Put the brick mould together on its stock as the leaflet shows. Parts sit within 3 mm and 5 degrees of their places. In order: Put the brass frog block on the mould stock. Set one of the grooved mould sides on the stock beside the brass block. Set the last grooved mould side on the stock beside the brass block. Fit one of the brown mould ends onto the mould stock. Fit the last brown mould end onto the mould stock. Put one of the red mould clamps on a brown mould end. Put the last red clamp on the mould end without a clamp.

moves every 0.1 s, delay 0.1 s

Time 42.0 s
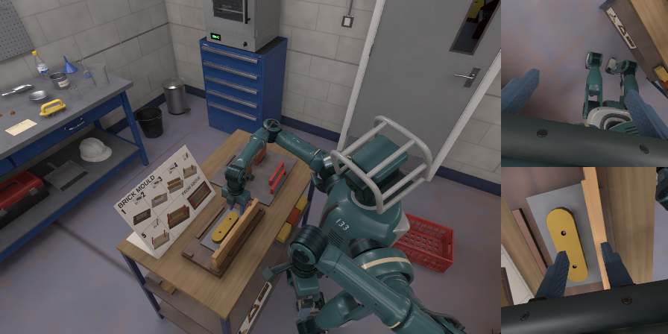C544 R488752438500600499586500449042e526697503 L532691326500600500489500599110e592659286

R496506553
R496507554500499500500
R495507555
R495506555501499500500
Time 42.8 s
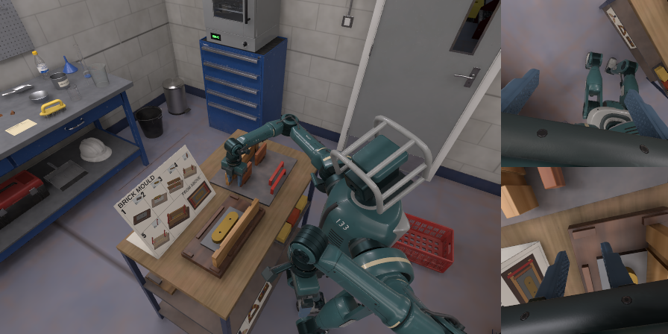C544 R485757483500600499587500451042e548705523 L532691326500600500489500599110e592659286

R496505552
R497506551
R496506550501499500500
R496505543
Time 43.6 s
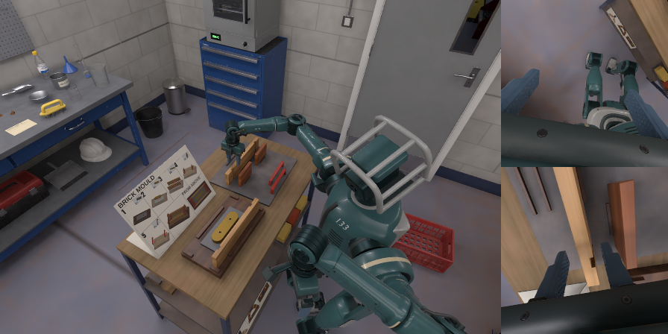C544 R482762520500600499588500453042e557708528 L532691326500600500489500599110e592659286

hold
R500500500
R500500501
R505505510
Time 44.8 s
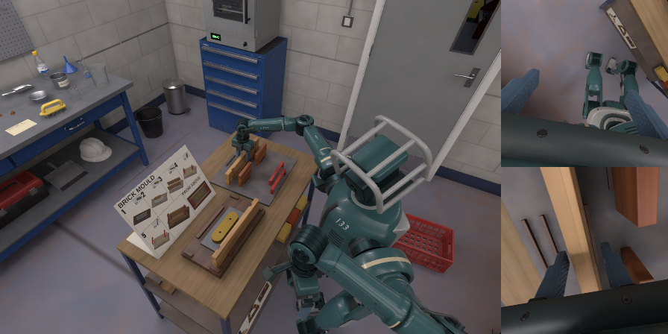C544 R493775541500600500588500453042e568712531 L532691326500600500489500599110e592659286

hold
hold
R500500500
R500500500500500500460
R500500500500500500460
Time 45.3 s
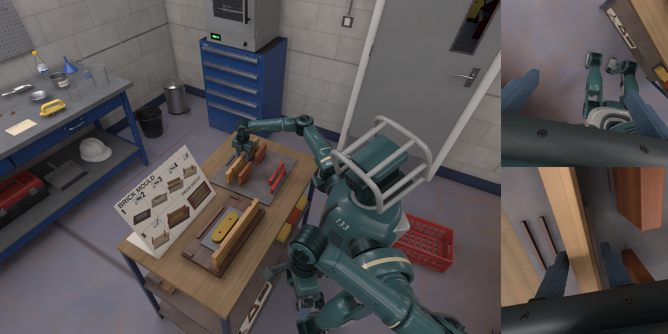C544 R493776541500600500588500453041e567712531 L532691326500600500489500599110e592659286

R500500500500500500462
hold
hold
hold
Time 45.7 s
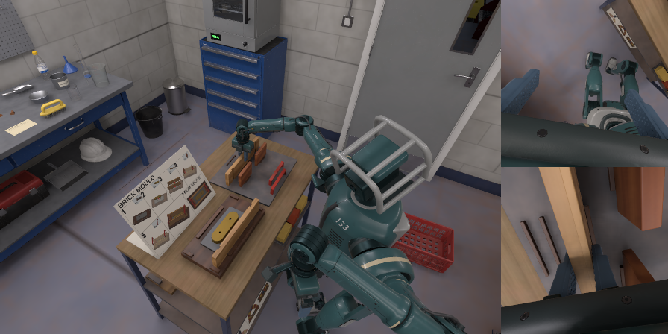C544 R493776541500600500588500453020e567712531 L532691326500600500489500599110e592659286

R500499500
R500488499
R500473498
R498458491500500500500
R495451483
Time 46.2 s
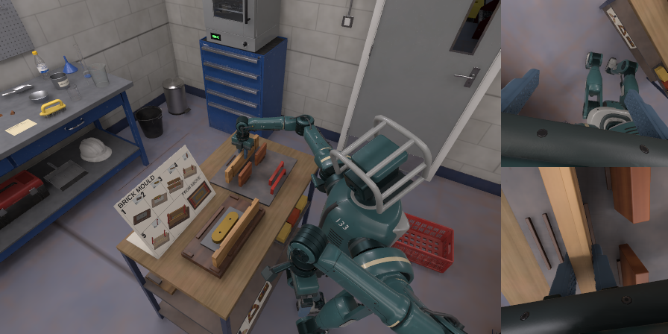C544 R493769541500600500588500453020e568712531 L532691326500600500489500599110e592659286

R489455471
R485465461
R484476453500501500500e482489493
R485483451
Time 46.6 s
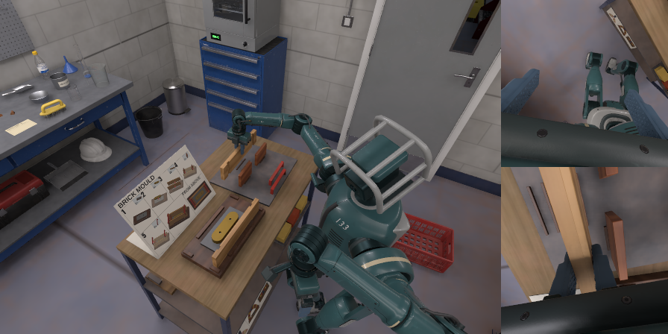C544 R488752527500600500588500452020e564709530 L532691326500600500489500599110e592659286

R485489449
R485494447
R484497446
R485498447499501500500
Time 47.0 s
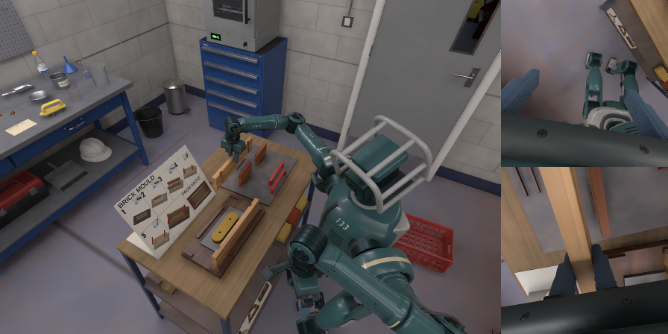C544 R482749505500600500587500451020e555705527 L532691326500600500489500599110e592659286

R485499448e472490483
R484499448e471488480
R483498449
R483499449
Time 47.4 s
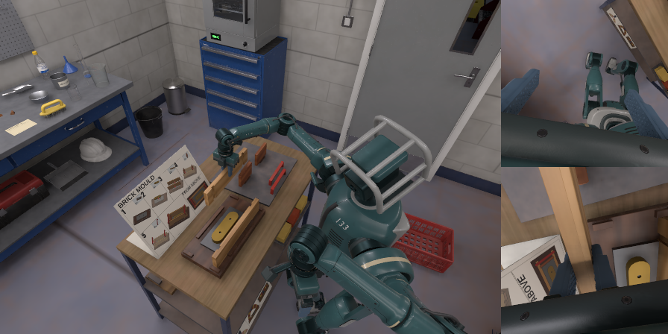C544 R475749483501600500587499451020e543701520 L532691326500600500489500599110e592659286

R483500448500501500500
R483500448
R483503448
R484508449500500501500
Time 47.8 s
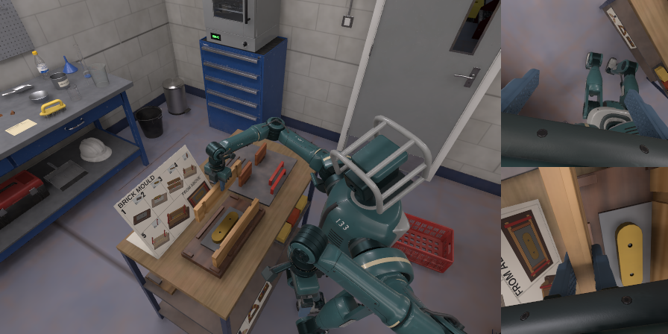C544 R468749461501600500586499449020e530699508 L532691326500600500489500599110e592659286

R485518453
R486526459
R490530473
R495528487e493509489
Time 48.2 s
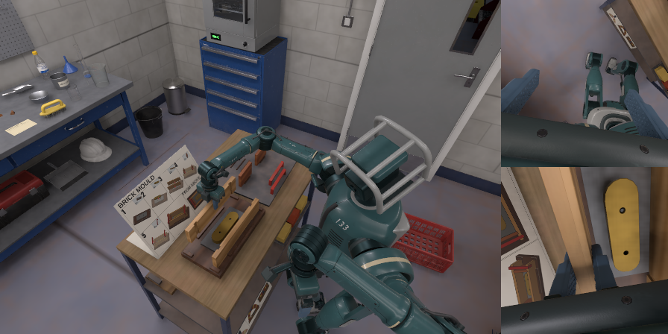C544 R462758442500600500586500449020e519701493 L532691326500600500489500599110e592659286

R498518497
hold
R500499501
hold
hold
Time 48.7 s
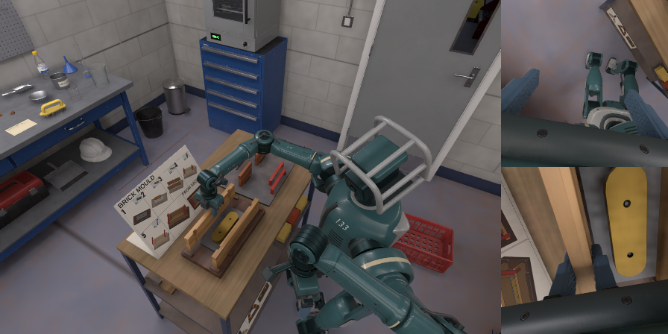C544 R461765441500600500586500449020e517704490 L532691326500600500489500599110e592659286

hold
R501500499500501500500
R502502498
R503503499
R502503500501500499500
R501504500502500499500
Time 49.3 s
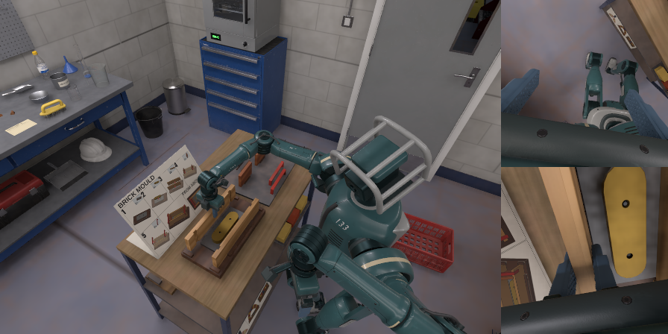C544 R462766440500600500586500449020e517705491 L532691326500600500489500599110e592659286

R501505499502500499500
R501505499
R500504499501500499500
R499502498
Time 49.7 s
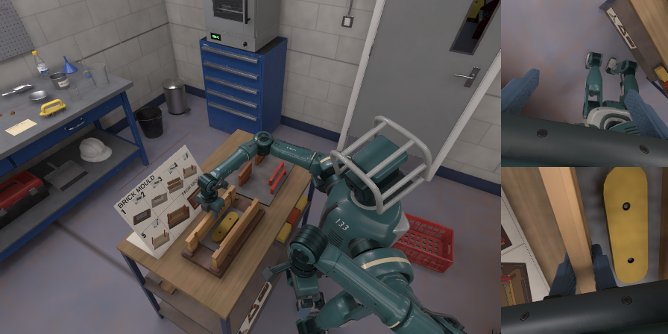C544 R462768440501600502586500449020e516705489 L532691326500600500489500599110e592659286

R499502497
R499503498499500501500
R500504499498500501500
R500506499498500501500
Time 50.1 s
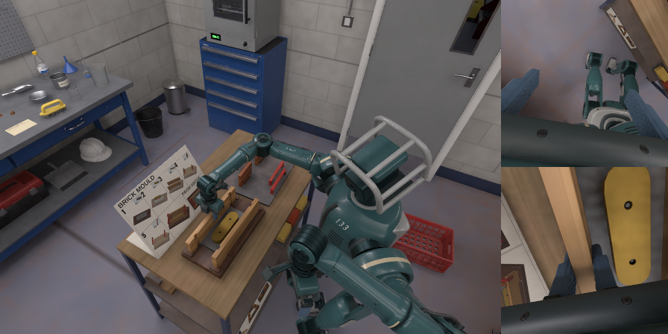C544 R462770440502600503586500449020e516706488 L532691326500600500489500599110e592659286

R500507500498500501500
hold
R500502499
hold
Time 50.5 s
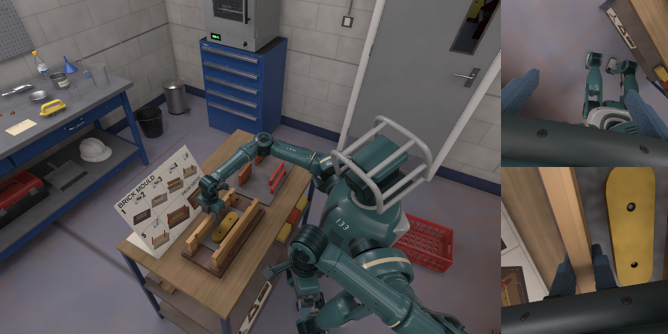C544 R462772440500600500586500449020e517707490 L533691326500600500489500599110e592659286

hold
R500499500
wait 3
R500500500500500500518
hold
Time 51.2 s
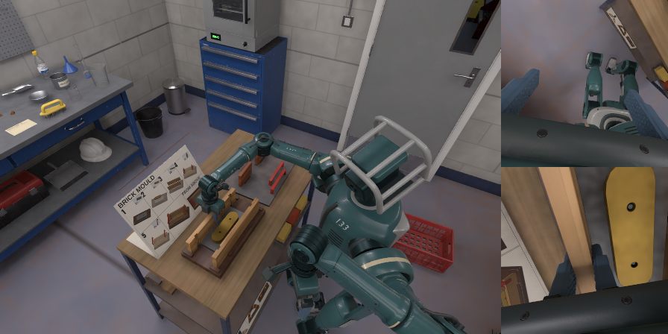C544 R462772440500600500586500449020e517707490 L532691326500600500489500599110e592659286

hold
R500501500
hold
hold
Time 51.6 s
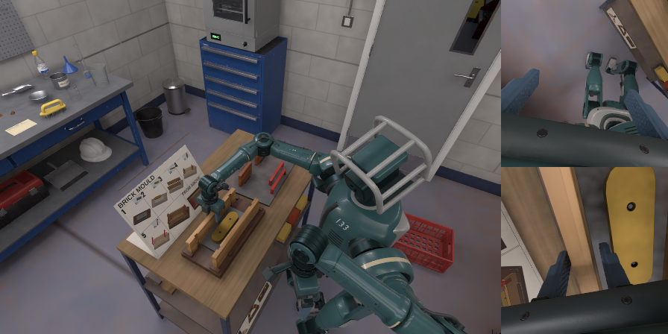C544 R462772440500600499586500449038e517707490 L532691326500600500489500599110e592659286

R500494500
R500481498
R501466498
R503454502
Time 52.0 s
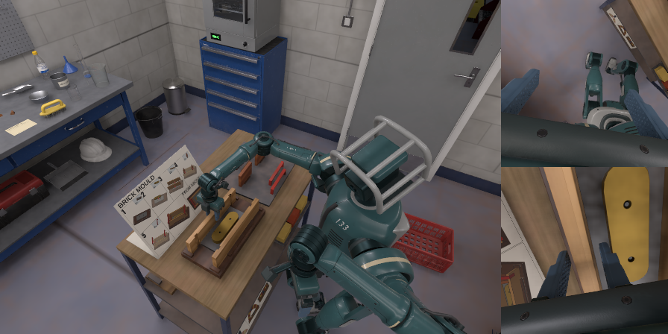C544 R462767440500600500586500449038e517706490 L532691326500600500489500599110e592659286

R507457514
R514475532
R521496547500499500500
R524505553
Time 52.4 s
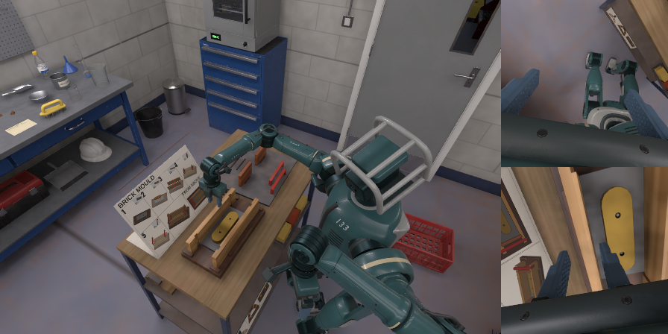C544 R465753446500600500586500449038e521700496 L532691326500600500489500599110e592659286

R525508553
R525508552501499499500
R526508553e538507534
R525507553500499499500e539505530
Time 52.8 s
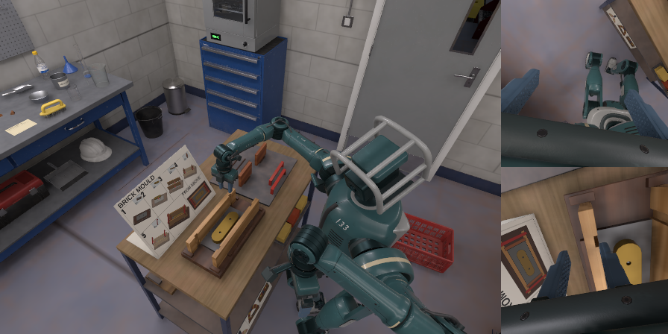C544 R476756471500600500587500450038e535703514 L532691326500600500489500599110e592659286

R523506552500499500500
R523507551500499500500
R524507551
R524507552500499499500
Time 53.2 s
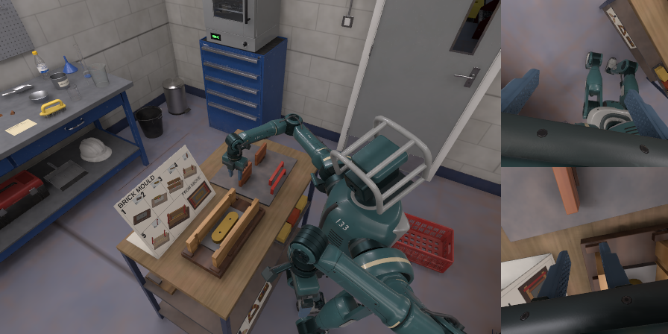C544 R487759493500600499587500452038e552706525 L532691326500600500489500599110e592659286

R523506548
R519506540501499500500
R513504528501499500500
R506502514
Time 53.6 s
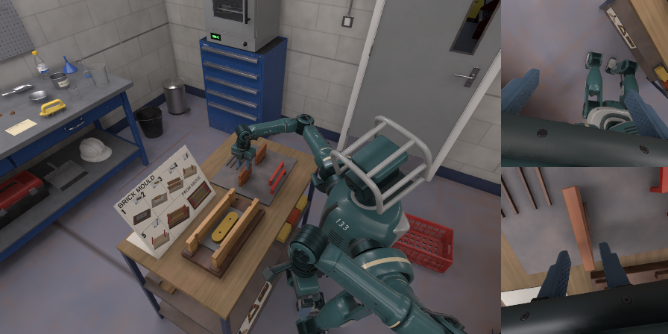C544 R495761511500600500588500453038e567710531 L533691326500600500489500599110e592659286

hold
hold
hold
R500511500
R501522500
